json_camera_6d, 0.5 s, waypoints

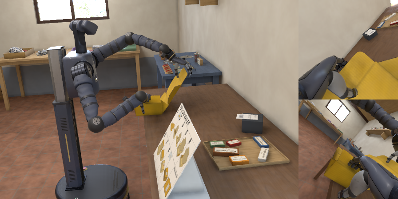R -37 45 2018, 13 69 71, 2 -72 70, 83, tips 15 -2 125, 21 96 125, 4 96 125, -13 96 122, -28 96 107. L 235 -166 2099, 22 94 24, -92 11 38, 68, tips 15 -5 124, 21 -89 126, 4 -88 125, -12 -88 122, -27 -88 110. Base. Camera 1517, -6 -95 -31
{"right": {"position": [-0.037, 0.045, 2.018], "rotation": [-0.991, 0.077, 0.106, 0.019, -0.717, 0.697], "gripper": 0.083, "thumb": [0.015, -0.002, 0.125], "index": [0.021, 0.096, 0.125], "middle": [0.004, 0.096, 0.125], "ring": [-0.013, 0.096, 0.122], "little": [-0.028, 0.096, 0.107]}, "left": {"position": [0.235, -0.166, 2.099], "rotation": [-0.334, 0.307, -0.891, -0.917, 0.114, 0.382], "gripper": 0.068, "thumb": [0.015, -0.005, 0.124], "index": [0.021, -0.089, 0.126], "middle": [0.004, -0.088, 0.125], "ring": [-0.012, -0.088, 0.122], "little": [-0.027, -0.088, 0.110]}, "base": [0.000, 0.000, 0.000]}

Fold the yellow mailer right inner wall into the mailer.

{"right": {"position": [-0.037, 0.049, 2.018], "rotation": [-0.992, 0.074, 0.105, 0.022, -0.707, 0.707], "gripper": 0.080, "thumb": [0.015, -0.002, 0.125], "index": [0.020, 0.096, 0.125], "middle": [0.004, 0.089, 0.125], "ring": [-0.013, 0.096, 0.122], "little": [-0.028, 0.097, 0.107]}, "left": {"position": [0.178, -0.196, 2.089], "rotation": [-0.332, 0.313, -0.890, -0.923, 0.089, 0.376], "gripper": 0.068, "thumb": [0.015, -0.005, 0.125], "index": [0.021, -0.088, 0.126], "middle": [0.004, -0.088, 0.125], "ring": [-0.012, -0.089, 0.122], "little": [-0.027, -0.090, 0.109]}, "base": [0.000, 0.000, 0.000]}
